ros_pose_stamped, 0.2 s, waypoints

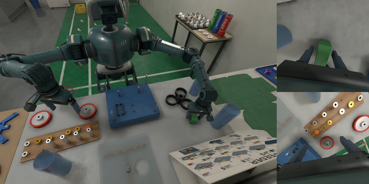R 433 -283 211, 0 0 -100, -41 -91 0, 110. L 560 371 32, 0 0 -100, -39 -92 0, 62. Base. Camera 823 -58 693, -62 19 -76, 28 96 1
right_pose: {position: {x: 0.4330, y: -0.2827, z: 0.2113}, orientation: {x: -0.978, y: 0.211, z: 0.001, w: 0.002}}
right_gripper: {position: 0.1100}
left_pose: {position: {x: 0.5599, y: 0.3708, z: 0.0316}, orientation: {x: 0.980, y: -0.199, z: 0.001, w: 0.002}}
left_gripper: {position: 0.0617}
base: {forward: 0.0000, left: 0.0000, turn_left: 0.000}

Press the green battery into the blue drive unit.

right_pose: {position: {x: 0.4329, y: -0.2828, z: 0.2113}, orientation: {x: -0.978, y: 0.211, z: 0.001, w: 0.002}}
left_pose: {position: {x: 0.5595, y: 0.3706, z: 0.0285}, orientation: {x: 0.980, y: -0.199, z: 0.002, w: 0.001}}
base: {forward: -0.0002, left: 0.0001, turn_left: 0.000}
